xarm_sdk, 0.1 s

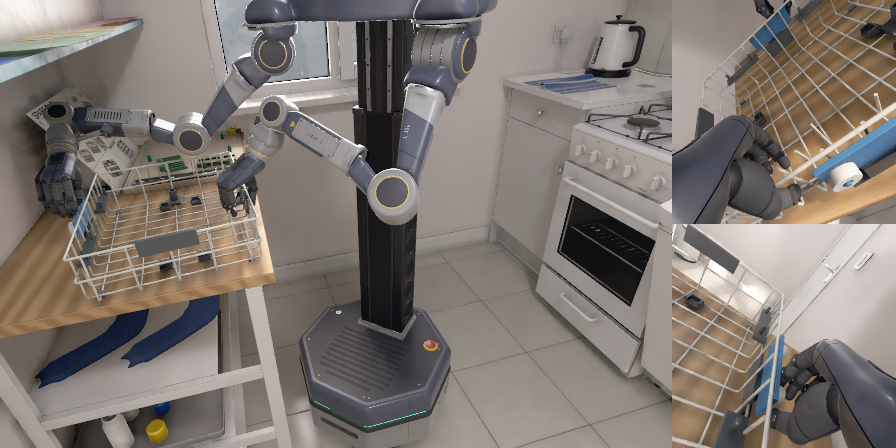R 520 -494 915, 16 20 -97, 71 66 25, 19, tips 15 29 124, 21 66 126, 4 60 124, -12 58 122, -27 59 109. L 331 -161 898, 0 0 -100, -76 65 0, 10, tips 15 -29 125, 15 -64 125, 6 -43 75, -10 -40 66, -21 -39 59. Base. Camera 924 474 1328, -73 -47 -50, -51 86 -6
right.set_servo_cartesian([519.9, -494.2, 914.7, 165.3, -2.0, 133.5])
right.set_gripper_position(165)
right.move_thumb(14.8, 29.3, 124.5)
right.move_index(21.4, 65.7, 126.1)
right.move_middle(3.8, 60.2, 124.1)
right.move_ring(-12.4, 57.5, 121.6)
right.move_little(-27.4, 58.8, 109.3)
left.set_servo_cartesian([331.1, -161.4, 897.5, 179.9, -0.1, -130.2])
left.set_gripper_position(84)
left.move_thumb(15.3, -29.3, 124.6)
left.move_index(15.5, -64.2, 125.0)
left.move_middle(6.0, -43.5, 74.7)
left.move_ring(-10.0, -40.5, 66.5)
left.move_little(-21.1, -39.5, 59.5)
base.move(0.0, 0.0, 0.0)

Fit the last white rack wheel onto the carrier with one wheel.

right.set_gripper_position(26)
right.move_thumb(17.3, 41.2, 121.4)
right.move_index(20.5, 54.0, 122.9)
right.move_middle(3.8, 58.6, 124.1)
right.move_ring(-12.4, 56.5, 121.6)
right.move_little(-27.0, 59.4, 109.3)
left.set_gripper_position(81)
left.move_thumb(15.5, -29.4, 124.6)
left.move_index(15.0, -63.8, 124.9)
left.move_middle(5.9, -44.1, 75.3)
left.move_ring(-10.0, -40.6, 66.3)
left.move_little(-20.9, -39.5, 59.5)
base.move(0.0, 0.1, 0.0)
